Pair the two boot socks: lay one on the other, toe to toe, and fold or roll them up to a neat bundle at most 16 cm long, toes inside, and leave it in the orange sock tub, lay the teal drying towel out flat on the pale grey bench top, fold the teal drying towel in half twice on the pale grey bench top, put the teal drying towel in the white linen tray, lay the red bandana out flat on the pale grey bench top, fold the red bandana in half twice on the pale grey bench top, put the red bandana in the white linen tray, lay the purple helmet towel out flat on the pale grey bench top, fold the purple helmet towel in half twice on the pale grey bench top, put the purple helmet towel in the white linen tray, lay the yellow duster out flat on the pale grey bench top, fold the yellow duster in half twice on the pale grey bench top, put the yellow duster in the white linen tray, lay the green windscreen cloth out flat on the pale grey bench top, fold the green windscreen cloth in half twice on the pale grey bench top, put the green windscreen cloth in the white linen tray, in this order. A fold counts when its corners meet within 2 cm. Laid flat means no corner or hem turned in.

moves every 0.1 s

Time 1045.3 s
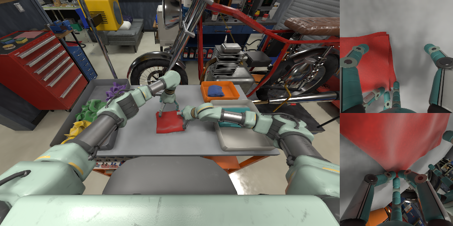C552 R517649362461574554457433561007t500490646i511506647m490506647e601592300 L492647373485599500450492586133t500575647i564463647m435463646e453583320 E500552

R497500507t500494503
R497500508
R497500508t500493503
R497500508
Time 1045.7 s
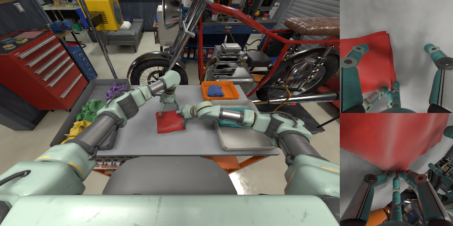C552 R516649365461574554457433561008t500489646i511506647m490506647e600591301 L492647373485599500450492586133t500575647i564463647m435463646e453583321 E500552

R497501507t500493503e494497506
R498501506t500493503e494497506
R498501505e495498505
Rt500493503e496500503
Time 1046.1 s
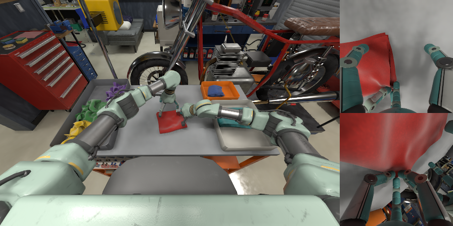C552 R516648367461574554457433561008t500489646i511506647m490506646e599590303 L492647373485599500450492586133t500575647i564463647m435463646e453583321 E500552

hold
Rt500492503
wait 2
R500497499
R501491498
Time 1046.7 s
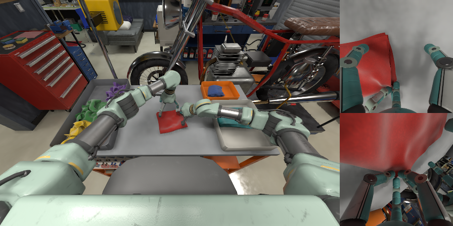C552 R516648368461574554457433561009t500488646i511506647m490506646e598590303 L492647373485599500450492586133t500575647i564463647m435463646e453583321 E500552

R504484495 Lm501499501
R508479493
R513478491t500501500 L499499498
R518479491t500505498
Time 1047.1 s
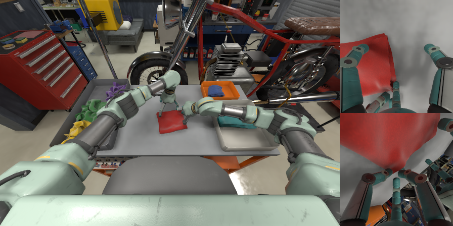C552 R518643366461574554457433561013t500481649i511506647m490506647e602587302 L492647373485599500450492586133t500575647i564463647m436462647e453583320 E500552

R521482490t500506498
R523485490
R524489489t500502499
R524492490
